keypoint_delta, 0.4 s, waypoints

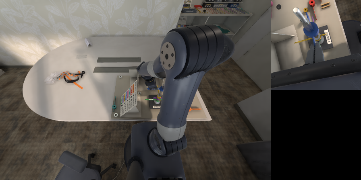R 159 566 397, 49 87 0, 0 0 -100, 2. Base. Head 0 56. Camera 818, 0 83 56, 100 0 0

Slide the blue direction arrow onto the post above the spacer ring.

R500510500499500496499500505
